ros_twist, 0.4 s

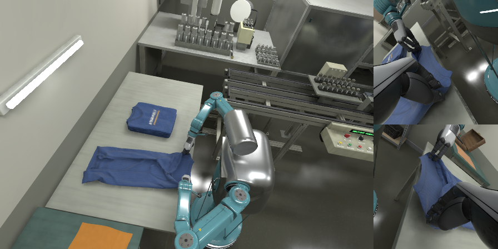R 350 -156 50, 0 0 -100, 37 93 0, 0, tips 15 38 125, 21 51 126, 3 47 124. L 327 95 46, 0 -1 -100, -7 100 -1, 0, tips 14 -37 126, 21 -51 126, 3 -53 127. Base. Camera 378 682 1219, 1 -69 -73, -98 -15 13

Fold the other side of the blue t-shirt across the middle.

right_twist: {linear: {x: 0.005, y: 0.000, z: 0.076}, angular: {x: 0.00, y: 0.00, z: 0.36}}
right_gripper: {position: 0.000}
right_thumb: {thumb_x: 0.000, thumb_y: 0.000, thumb_z: 0.000}
right_index: {index_x: 0.000, index_y: 0.000, index_z: 0.000}
right_middle: {middle_x: 0.000, middle_y: 0.000, middle_z: 0.000}
left_twist: {linear: {x: 0.000, y: 0.007, z: 0.082}, angular: {x: 0.02, y: 0.00, z: -0.03}}
left_gripper: {position: 0.000}
left_thumb: {thumb_x: 0.000, thumb_y: 0.000, thumb_z: 0.000}
left_index: {index_x: 0.000, index_y: 0.000, index_z: 0.000}
left_middle: {middle_x: 0.000, middle_y: 0.000, middle_z: 0.000}
cmd_vel: {linear: {x: 0.000, y: 0.000}, angular: {z: 0.000}}
